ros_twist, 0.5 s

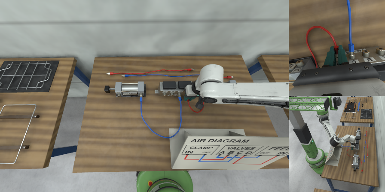R 702 -57 911, -2 0 -100, -1 100 0, 14. Base. Head 0 69. Camera 497 195 1477, 36 0 -93, 0 -100 0

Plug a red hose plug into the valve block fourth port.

twist: {linear: {x: -0.017, y: -0.001, z: -0.002}, angular: {x: 0.00, y: 0.04, z: 0.01}}
gripper: {position: 0.000}
cmd_vel: {linear: {x: 0.000, y: 0.000}, angular: {z: 0.000}}
head: {pan: 0.00, tilt: 0.00}
